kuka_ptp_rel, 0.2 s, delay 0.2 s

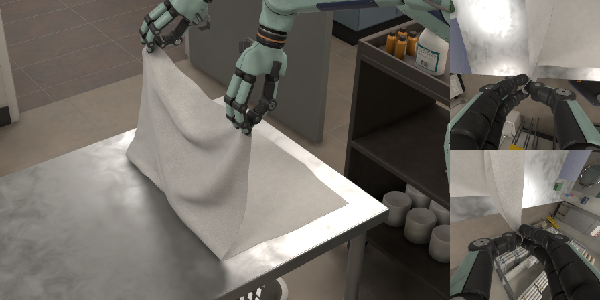R joints -2 53 14 45 -39 47 -45, 949 -156 351, 71 21 -67, 43 62 65, 0, tips 0 -14 174, 15 -2 176, -15 1 177. L joints -43 34 -32 80 -43 78 45, 665 160 342, 24 24 -94, -67 -66 -34, 0, tips 0 9 176, 15 -3 178, -15 -2 178. Torso joints 584. Camera 483 1478 1191, 14 -81 -57, -99 -17 0

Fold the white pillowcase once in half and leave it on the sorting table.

R: PTP_REL {A1 1.32, A2 0.32, A3 -0.25, A4 -0.75, A5 0.09, A6 5.60, A7 -3.56}
L: PTP_REL {A1 -2.55, A2 -0.26, A3 0.29, A4 4.62, A5 0.10, A6 -2.96, A7 5.17}
